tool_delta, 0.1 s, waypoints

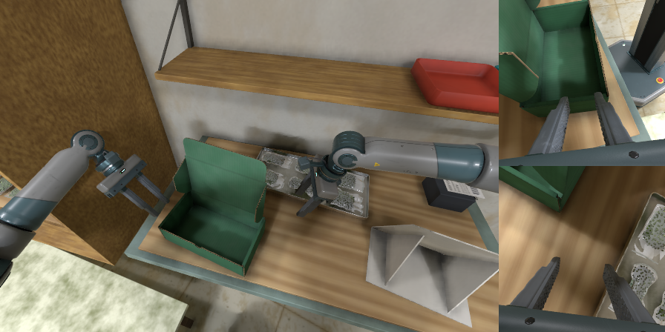R 165 593 408, -25 96 10, 8 -8 99, 69. L -280 585 386, 59 76 -25, -40 1 -92, 40. Base. Head 0 46. Camera 1537, 0 72 69, 100 0 0

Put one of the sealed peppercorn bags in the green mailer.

R462590532496511526500 L500500500500500499500 B499500500 E500496
